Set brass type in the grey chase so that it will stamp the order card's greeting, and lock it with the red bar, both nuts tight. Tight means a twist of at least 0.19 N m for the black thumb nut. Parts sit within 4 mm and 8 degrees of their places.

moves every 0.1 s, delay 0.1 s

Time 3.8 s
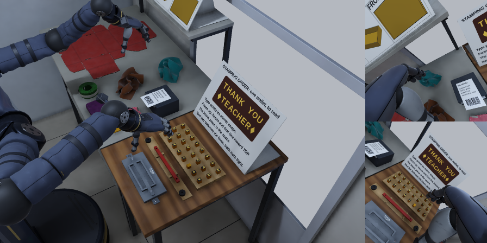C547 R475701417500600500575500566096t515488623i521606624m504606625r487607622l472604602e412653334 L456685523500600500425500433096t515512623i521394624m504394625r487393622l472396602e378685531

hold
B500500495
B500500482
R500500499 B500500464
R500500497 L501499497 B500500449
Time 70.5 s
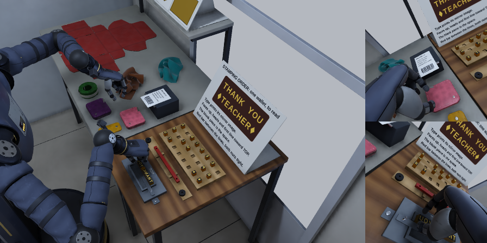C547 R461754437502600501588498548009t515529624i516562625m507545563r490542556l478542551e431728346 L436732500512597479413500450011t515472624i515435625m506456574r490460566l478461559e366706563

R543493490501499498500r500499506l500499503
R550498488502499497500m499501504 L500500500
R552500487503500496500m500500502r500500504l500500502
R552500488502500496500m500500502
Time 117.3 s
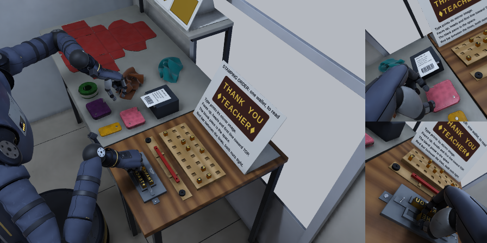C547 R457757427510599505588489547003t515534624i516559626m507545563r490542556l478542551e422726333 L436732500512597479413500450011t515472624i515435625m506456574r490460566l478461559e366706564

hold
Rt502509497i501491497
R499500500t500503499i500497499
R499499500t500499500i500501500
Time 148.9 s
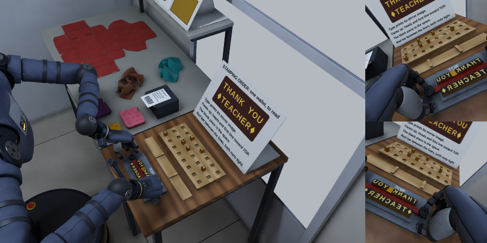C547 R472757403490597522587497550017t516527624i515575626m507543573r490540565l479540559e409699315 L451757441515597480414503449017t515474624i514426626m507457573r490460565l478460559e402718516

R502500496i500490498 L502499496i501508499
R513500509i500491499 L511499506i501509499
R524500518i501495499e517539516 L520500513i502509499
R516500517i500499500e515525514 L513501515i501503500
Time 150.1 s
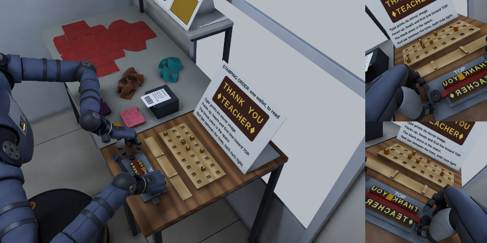C547 R473757407490597522587498550015t518526624i515569626m507543573r490540565l479540559e412707318 L451757445515597480414503450013t513472624i515431625m507457574r490460565l478460559e401717520

R498499488t498499500r500500501 L500500489t502503501l500501501
R504501487t497495501i500494499 L506500489t502505501m500500501
R503501485t497495501i500492499 L506500486i501504500
R501501488i500491498 Li501506499
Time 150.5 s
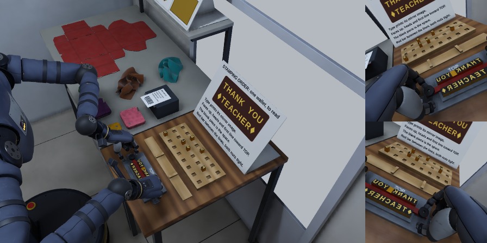C547 R472757403490597522587497550017t517527624i515574626m507543573r490540566l479540559e409699315 L451757441515597480414503449017t515473624i514427626m507457574r490460565l478461560e402718516

R502500496i500491498 L502499496t500501500i502508499
R513500508i500492498 L511499506i502509499
R524500517i500495499 L520500513i502509499
R516500517i500499500 L513500515i500503499
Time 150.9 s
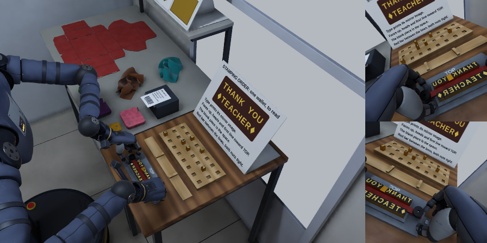C547 R475757401490597523587497550015t516525625i515566625m507543573r490540566l479540559e409701315 L453757440515597480413503450016t515475624i516431625m507457574r490460565l478461560e403717515

R500500512i500503501m500500501 L501500513i499498500
R493500510 L497500513
R493500512t505506500i500503501 L498501515t496492499i499497501
R496500511t507506499 L500501513t495491499e497498509
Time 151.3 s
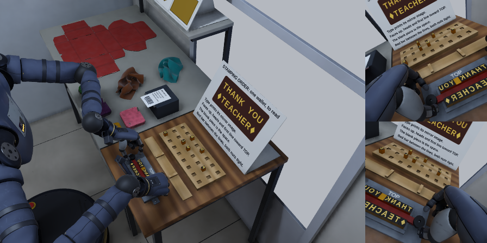C547 R477757406490597522587498550020t510521625i515567625m507543574r490540566l479540559e413709319 L455757444514597480413503450022t518482625i515433625m507457574r490460565l478461560e401717519

R497501506t508509499 L499501506t496488498e499498504
R489501496t508512499 L487501495t498488498e501500497
R480500487t505513498 L476500485
R486499486t502507499 L485499485t501498500
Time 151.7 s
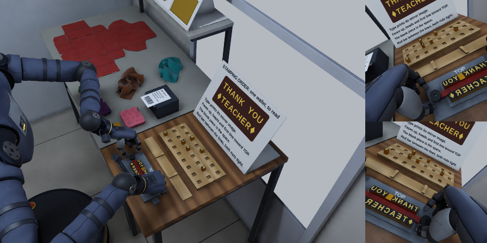C547 R473757407490597522587498550015t517526624i515569626m507543574r490540566l479540559e412708318 L451758445515597480414503450013t513472623i515431626m507457574r490460565l478461560e401717520

R498499488t498499500l500499501 L500499489t502504501
R504501487t497495501i500495499 L507500489
R503501485t497495501i500493499 L506500486t501504501i501504499
R501500488i500491498 L502500489i501505499
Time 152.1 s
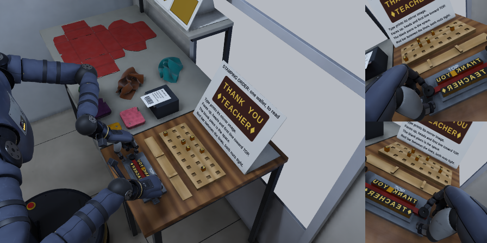C547 R472757403490597523587497550017t516527624i515574626m507543574r490540566l479539560e409699315 L451757441515597480414503449017t515474624i514427626m507457574r490460565l478461560e402718516

R501500496i500491498 L502499496i502507499
R513500508i500492498 L511499505i502509499
R525500517 L520500513i502509499
R516501517i500500501 L514501515i500503499e498495512
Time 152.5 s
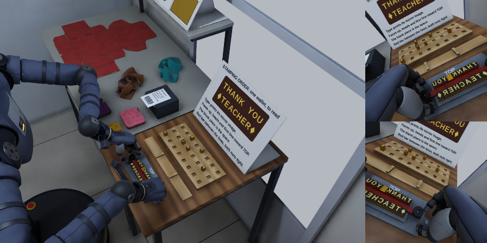C547 R476757402490597523587497550015t515525625i515565624m507543574r490540566l479539560e409701315 L454757440515597480413503450016t515475625i516433625m507457574r490460565l478461560e403718514

R500500512i500503501 L501500513i499498500
R492499510t502504499 L496500514t499494499
R493500512t505505499i500502500 L498501515t496492499
R496501511t507506499 L500501513t496490498
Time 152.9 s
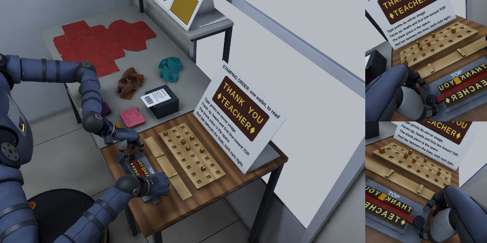C547 R477757406490597522587497550021t510520624i515568625m507543574r490540566l479539560e413709319 L455757444514597480413503450023t518482625i515432625m507457574r490460565l478461560e402717519

Rt508509499 Lt496488498
Rt508513499 Lt498488497i500499500
R501500500t505514499 L502500500t500489498
Rt503515498
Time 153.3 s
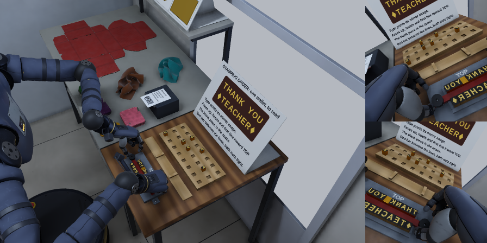C547 R476757409490597522587498550022t517519625i515568625m507543574r490540566l479539560e414711320 L455757447514597480413503450016t512475624i515432625m507457574r490460565l478461560e401717521

Rt500514498 Lt503493499
Rt499513498 Lt505495499
Rt497513498
Lt506496500
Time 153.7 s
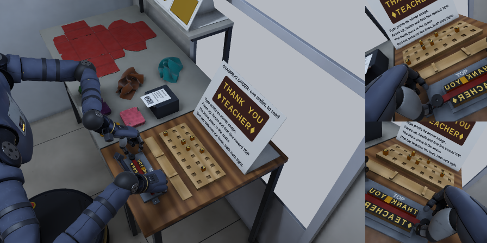C547 R476757409490597522587498550017t520524625i515568625m507543574r490540566l479539560e414711320 L455757447514597480413503450014t511473623i515431625m507457574r490460566l478461560e401717521

Rt495512497
R498500495t494511497 L495500496t506497500
R486500488t493511497 L481500487t507497500
R484499484 L478500482t506499500
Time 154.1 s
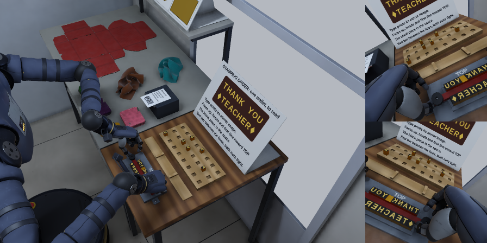C547 R474758408490597523587498550012t519529624i515568625m507543574r490540566l479539560e413709319 L453757446515597480414503450012t514470623i515431625m507457574r490460566l478461560e401717521

R493498485t494503499 L491499486t503502500e504500490
R501500488t499495501 L503500490t498504501i500502500e505496491
R503500487t501491502i500493499 L506500488t497504501i501506500
R501500487t502491502i500492499 L503499488t497503501
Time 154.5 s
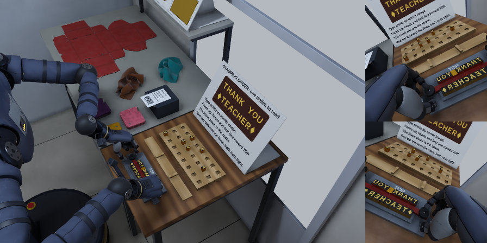C547 R472757403490597523587497550011t513533623i515574626m507543574r490540566l479539560e409701315 L450758441515597480414503449016t518473624i514427626m507457574r490460566l478461560e402718517

Rt502494501i500491499 L501499492i501508499
R505500501i501492499 L505500500t499501500i502509499
R519500512i501494499 L516500509i501510499
R522500518 L518500515i501508499
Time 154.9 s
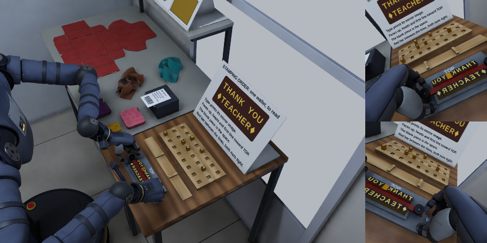C547 R474757401490597523587497550015t515525624i515566625m507543574r490540566l479539560e408699315 L453757440515597480413503450016t516475625i515431626m507457574r490460566l478461560e403717514

R509500514i500502500 L508500514i500500499
R496500510i499504501 L498500513i500497500
R493500511t503506500 L497500514t497493499
R495501512t506507500 L499501514t495491499i499497501
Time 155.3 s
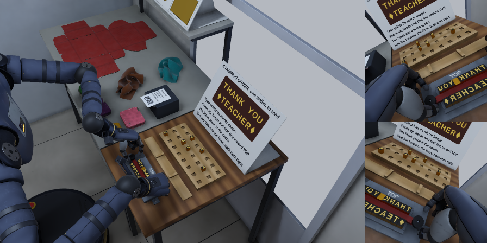C547 R478757405490597522587498550020t511520624i515567625m507543574r490540566l479539560e413710319 L455757443514597480413503450021t519481625i516434625m507457574r490460566l478461560e402717518

R497500509t507508500 L501501510t495489498
R494500502t509512499 L495500502t496487498e500498501
R484500492t507514499 L481500491t499488498e501501496
R481500486t505512498 L478500484t500492498e503502490
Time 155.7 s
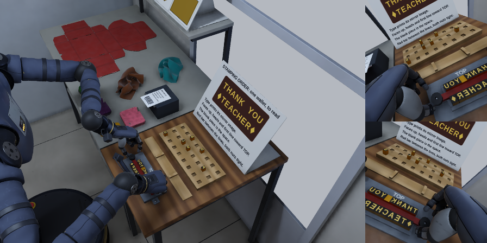C547 R475757408490597522587498550021t514520625i515569626m507543574r490540566l479539560e413710319 L454757447514597480413503450017t513476624i515431626m507457574r490460566l478461560e401717521

R491500486t500503499 L490500486t502501500
R501500488t497497500 L503500489t502505501
R504501486t497494501i501493499 L507500488i501504499
R502501486i501492499 L505500487t501504501
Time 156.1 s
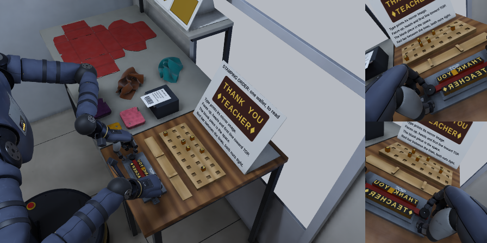C547 R472757403490597523587497550016t517528624i515575626m507543574r490540566l479539560e409701315 L450757442515597481414503449016t514473624i514427626m507457574r490460566l478461560e402718517

Ri501491498 Li502507499
R505500501t499499500i500491498 L504499499i502508499
R519500512 L516499509i501509499
R522499517i500496499 L519500515i501508499
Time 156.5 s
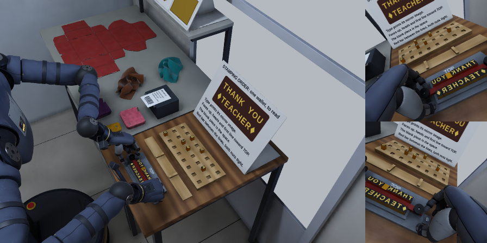C547 R474757401490597523587497550015t515525625i515566625m507543574r490540566l479539560e408699315 L453757439515597480413503450017t515475625i515431626m507457574r490460566l478461560e403718514

R509500515i500501501 L508501514i500501500
R496500511i500503501 L498500513i499498500
R493500511t503505500i500504501 L497500514t497493499i499496500
R495500511t506505500 L499501514t495491498
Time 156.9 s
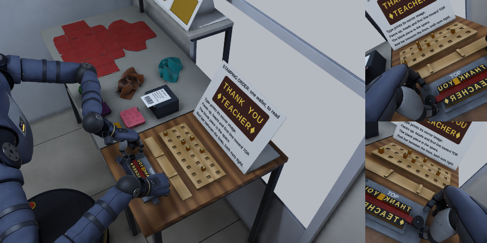C547 R477757406490597522587498550019t510521624i515567625m507543574r490540566l479539560e412710319 L455757444514597480413503450022t519482625i515433625m507457574r490460566l478461560e402717518

R497501509t508507500 L501501511t495489498e498497507
R494501503t509510499 L495501502t497488498e500497502
R484501493t508513498 L481500490t500489498e501503495
R481500486t505512498 L478500484e502505490
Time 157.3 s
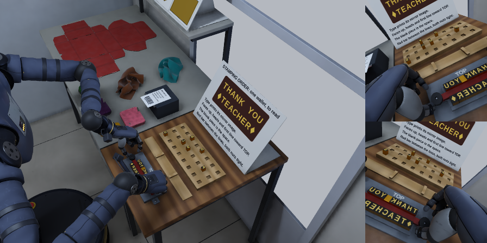C547 R475757408490597522587498550019t516522625i515569625m507543574r490540566l479539560e413711320 L453757446515597480413503450014t513473624i515431625m507457575r490460566l478461560e401717521

R491499486t500503499 L491499486t501501500e504501490
R501500488t497497501 L503499489t501505501
R504501486t496495501i500493499 L507500488i501504500
R502500486i500492499 L505500487i501505500
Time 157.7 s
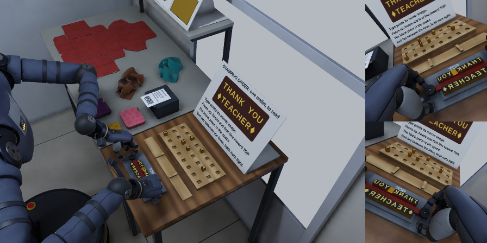C547 R472757403490597523587497550016t517528624i515575626m507543574r490540566l479539560e409701315 L450757442515597480414503449016t514473624i514427625m507457574r490460566l478461560e402718517

Ri500491498 Li502507500
R505500501i500491498 L504499500i502509499
R520500513 L516500509
R523500518 L519500515i501509498
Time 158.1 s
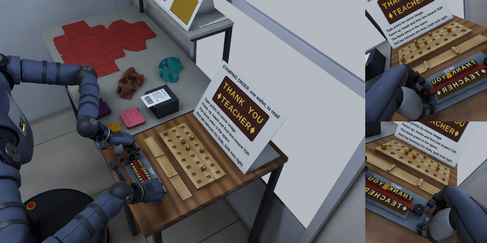C547 R473757400490597523587497550015t515525624i515567625m507543574r490540566l479539560e408699315 L452757439515597480414503450017t514475624i515428626m507457574r490460566l478461560e403718514

R509501514i500502501 L508500514i500501500
R496500510i500503501 L499500513t500497500i499497501
R492500512t503505500i500503501 L497500515t498493500i499496501
R494500512t506505500 L499501514t496491499e497496511
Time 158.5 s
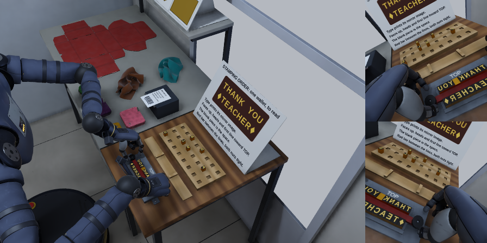C547 R478757406490597522587498550019t510521624i515567625m507543574r490540566l479539560e412711319 L455757444514597480413503450022t518482625i516433626m507457574r490460566l478461560e402717518

R497500509t508507499i500501500 L501501510t496489499e498497507
R494501502t509510499 L495501502t498488498e499501501
R484501492t508513498 L481500490t500489498e501503495
R482500486t505511498 L478500484t501492498
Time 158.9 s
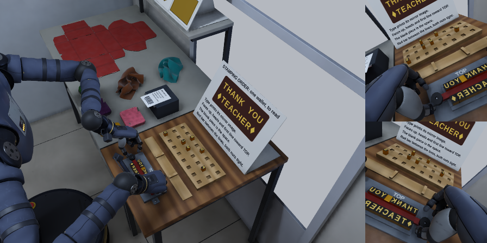C547 R475757408490597522587498550018t516523624i515568625m507543574r490540566l479539560e413711320 L453757446515597480414503450014t514474624i515432626m507457575r490460566l478461560e401717521

R491499486t500502500 L491500486t501501500
R501500488t497497501 L503500489t501505501
R504501486t496495501i500493499 L507500488
R502501486i500492499 L505500487i501505499
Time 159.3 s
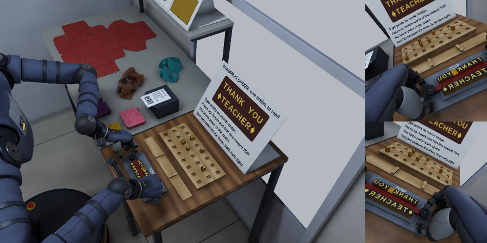C547 R472757403490597523587497550017t517527624i515575626m507543574r490540566l479539560e409701315 L450757442515597481414503449016t515473624i514427626m507457575r490460566l478461560e402718517

R500500491i500491499 Li501507499
R505500501i500491499 L504499499
R520499513 L516499509i501509498
R523499518 L519500515i501509498
